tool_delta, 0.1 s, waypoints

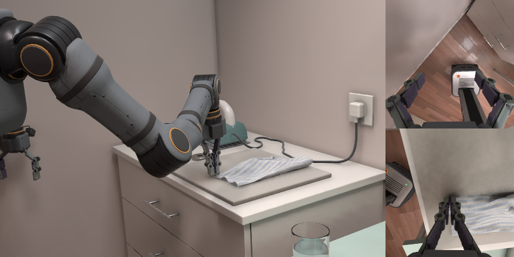R 28 428 1308, 3 100 8, 90 -6 42, 2. L -569 479 1484, 0 100 0, 97 0 -25, 106. Camera 1312, -2 23 97, 100 7 0

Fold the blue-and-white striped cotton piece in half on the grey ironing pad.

R500499500500499500519 L500500499500500500500
